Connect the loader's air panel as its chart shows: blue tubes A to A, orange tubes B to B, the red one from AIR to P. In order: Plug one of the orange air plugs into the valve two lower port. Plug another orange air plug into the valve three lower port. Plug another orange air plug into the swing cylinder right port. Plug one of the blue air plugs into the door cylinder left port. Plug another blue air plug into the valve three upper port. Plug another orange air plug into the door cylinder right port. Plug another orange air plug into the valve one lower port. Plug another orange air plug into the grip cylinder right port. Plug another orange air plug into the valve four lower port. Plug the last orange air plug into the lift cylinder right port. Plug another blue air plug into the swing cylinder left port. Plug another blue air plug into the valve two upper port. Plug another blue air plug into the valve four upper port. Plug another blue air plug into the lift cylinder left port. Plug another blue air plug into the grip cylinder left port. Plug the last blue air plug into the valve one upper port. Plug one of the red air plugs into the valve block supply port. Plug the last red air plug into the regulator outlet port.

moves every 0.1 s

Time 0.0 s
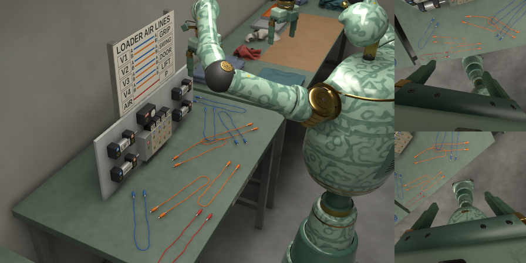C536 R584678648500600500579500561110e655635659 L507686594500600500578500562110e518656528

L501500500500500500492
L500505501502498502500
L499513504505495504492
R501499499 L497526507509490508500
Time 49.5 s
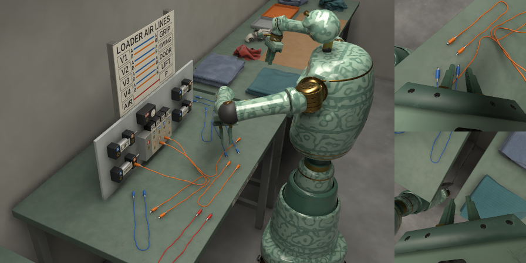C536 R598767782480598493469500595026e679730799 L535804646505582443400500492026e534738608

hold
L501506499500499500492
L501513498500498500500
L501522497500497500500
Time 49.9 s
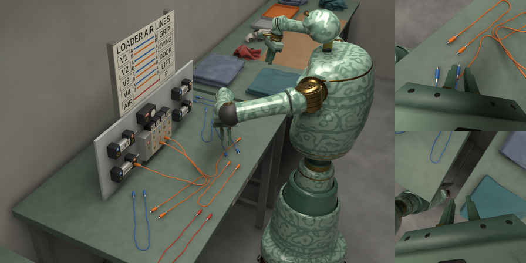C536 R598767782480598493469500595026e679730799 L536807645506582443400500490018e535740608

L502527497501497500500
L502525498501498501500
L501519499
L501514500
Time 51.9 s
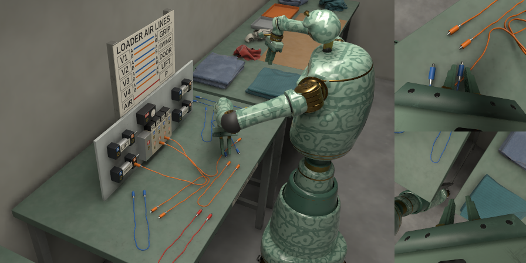C536 R599767782480598493469500595026e679730799 L536818645507582443401499487019e537749609

L501499499
L500498500
L500499503
L500500504
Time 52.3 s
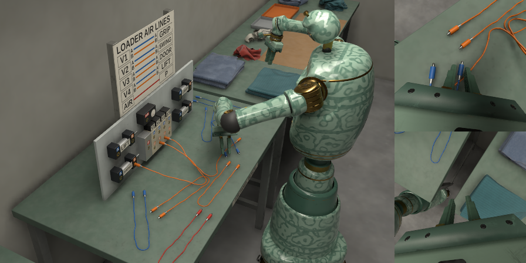C536 R598767782480598493469500595026e679730799 L536818645508582443401500487019e537748609

L500502503
L500503501
hold
L500502500500500500492
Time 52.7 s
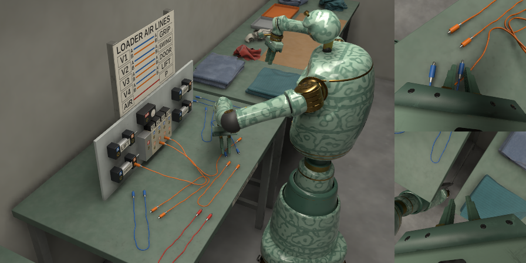C536 R599767782480598493469500595026e679730799 L536818646507582443401500487019e537749610

hold
L501502499500500499495
hold
L501502500501500499496
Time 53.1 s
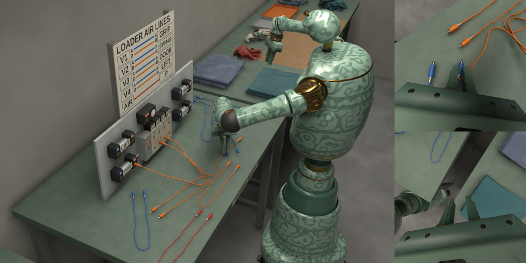C536 R598767782480598493469500595026e679730799 L535818646507582443401500487011e537749610

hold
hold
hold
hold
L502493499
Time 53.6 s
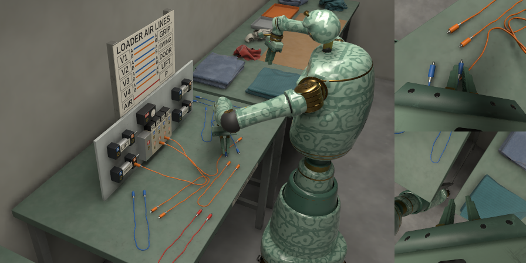C536 R598767782480598493469500595026e679730799 L536818646508582443401500486011e537749610

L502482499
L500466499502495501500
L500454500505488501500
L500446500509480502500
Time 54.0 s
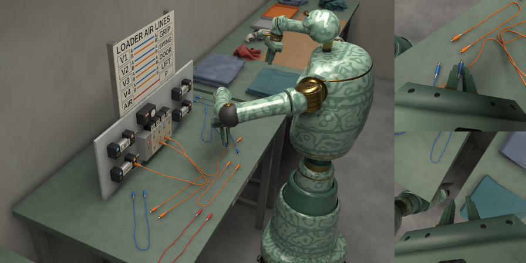C536 R598767782480598493469500595026e679730799 L536802646512585450403500476012e534739606

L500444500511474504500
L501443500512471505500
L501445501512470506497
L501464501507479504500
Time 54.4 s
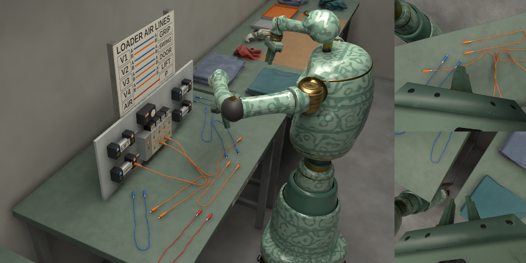C536 R598767782480598493469500595026e679730799 L536780647520594473421500439000e536723592

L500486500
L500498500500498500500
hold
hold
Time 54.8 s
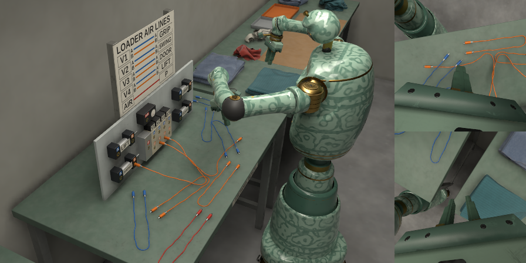C536 R598767782480598493469500595026e679730799 L536778647521594474423500436000e536721590

L501500499500501500526
L500505499499504499500
L500512499497507498500
L500521499495513497500
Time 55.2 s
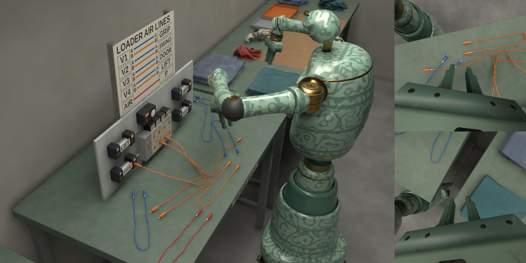C536 R598767782480598493469500595026e679730799 L536782646521593470418500442026e536723591

L499528498493518496500
L499534498491522495500
L499537498490524496500
L499535498491522497500
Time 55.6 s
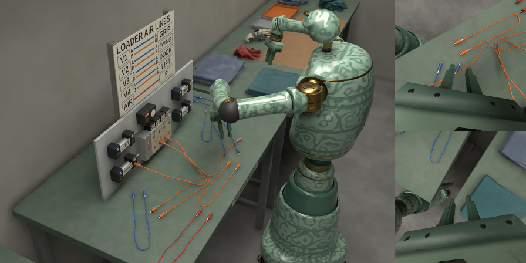C536 R598767782480598493469500595026e679730799 L535797645514586452404500472026e534731601

L500529498492519498500
L500520498494514499500
L500513499496509500500
L500506499
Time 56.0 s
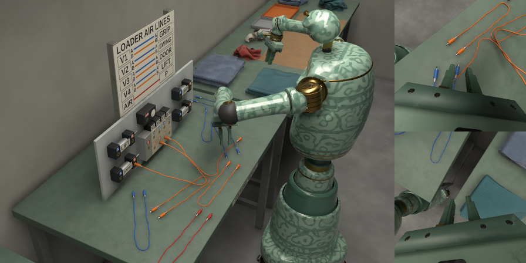C536 R598767782480598493469500595026e679730799 L535805645506582443401500489026e534738608

hold
hold
hold
L501506501
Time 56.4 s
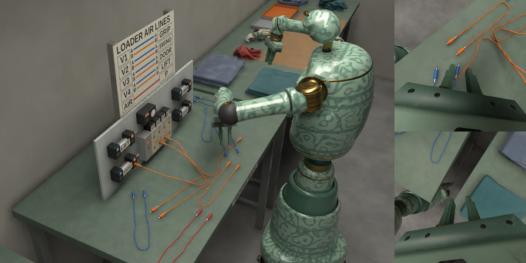C536 R598767782480598493469500595026e679730799 L535805645506582443401500489026e534738608

L501513501501501500500
L501520502
L501524502
L501524501
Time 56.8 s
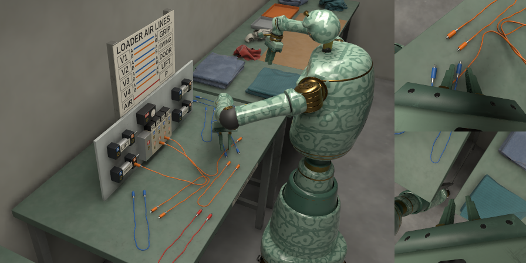C536 R598767782480598493469500595026e679730799 L535814646506582443400500490026e536744609

L501519500
L501513500
L501508500
L500504500
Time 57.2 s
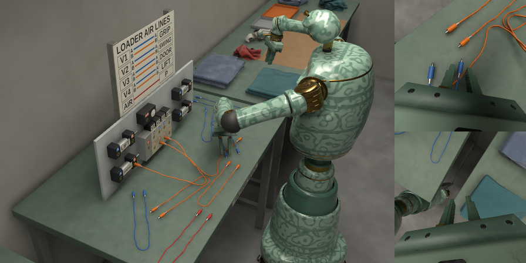C536 R599767782480598493469500595026e679730799 L535818646505582443400499490026e537749610

L501503500500500499492
hold
L501503499501500499492
hold
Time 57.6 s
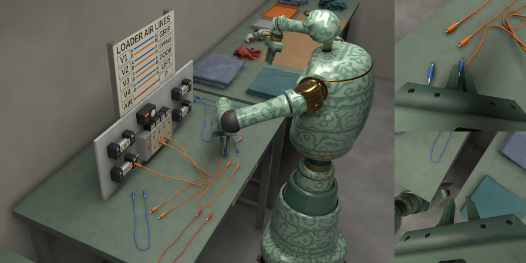C536 R598767782480598493469500595026e679730799 L535818646505582443400500491012e537749610

L501503499501500500495
hold
L502503499500500499496
hold
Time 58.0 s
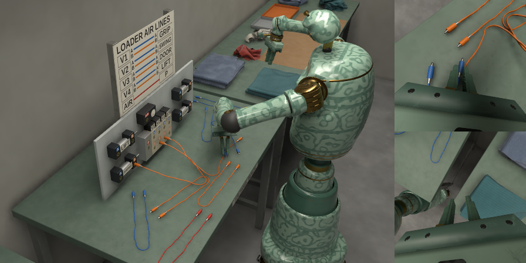C536 R598767782480598493469500595026e679730799 L535818646505582443400500491011e537749610

hold
hold
hold
L502503499501499499510
L502503499501499499508
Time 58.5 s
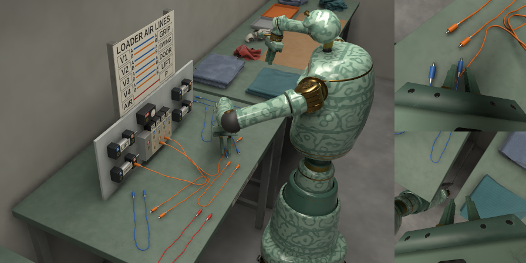C536 R599767782480598493469500595026e679730799 L536818646506582443400500490020e537749610

hold
hold
L500502499
L500499499
